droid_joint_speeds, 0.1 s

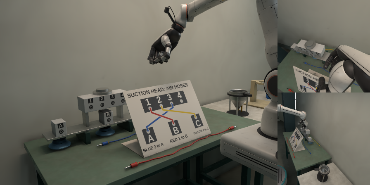R joints 0 13 90 11 78 -28, 607 165 373, -40 49 -77, 92 18 -36, 18, tips 23 37 157, 25 89 156, 9 62 104, -14 57 93, -31 56 84. Torso joints 538. Base. Camera -403 825 490, 86 -47 -21, -48 -87 -4

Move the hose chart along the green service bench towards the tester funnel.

[-0.36, 0.40, -0.43, -0.84, 0.22, 0.57, 0.87, 0.005, 0.027, -0.003, 0.014, -0.008, -0.002, 0.000, 0.000, 0.000, 0.000, 0.000, 0.000, 0.000, 0.000, 0.000, 0.000, 0.000, 0.000, 0.00]
